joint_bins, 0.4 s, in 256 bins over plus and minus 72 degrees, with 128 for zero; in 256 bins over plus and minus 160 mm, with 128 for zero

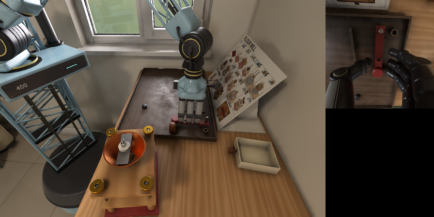R joints -43 48 -26 95 25 43 67, 714 292 920, 2 -3 -100, 48 -88 3, 37, tips 0 -31 176, 30 29 178, 0 29 178, -30 29 178. Torso joints 554. Camera 912 -141 1364, -46 60 -66, 81 59 -3

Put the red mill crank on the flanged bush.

129 129 129 128 129 127 128 62 128 128 128 128 128 128 128 128 128 128 128 128 128
